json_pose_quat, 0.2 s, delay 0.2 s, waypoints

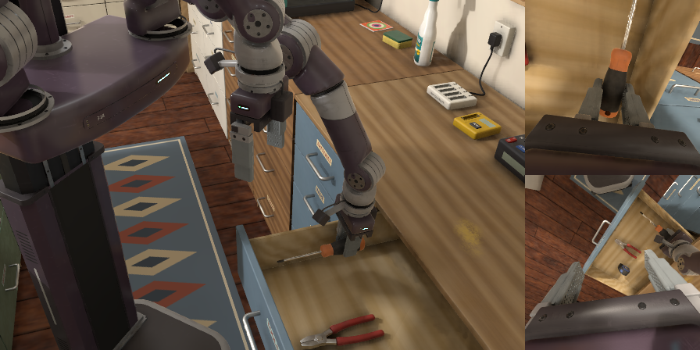R 413 -30 436, 0 0 -100, 0 100 0, 94. L 502 205 82, -10 9 -99, -70 70 13, 32. Camera 733 -622 892, -38 71 -59, 88 47 0
{"right": {"position": [0.413, -0.030, 0.436], "rotation": [0.000, 0.000, -1.000, 0.001], "gripper": 0.094}, "left": {"position": [0.502, 0.205, 0.082], "rotation": [0.031, 0.383, -0.921, -0.060], "gripper": 0.032}}

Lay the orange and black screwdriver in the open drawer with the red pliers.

{"right": {"position": [0.412, -0.030, 0.436]}, "left": {"position": [0.501, 0.205, 0.031], "rotation": [0.025, 0.366, -0.928, -0.057], "gripper": 0.022}}
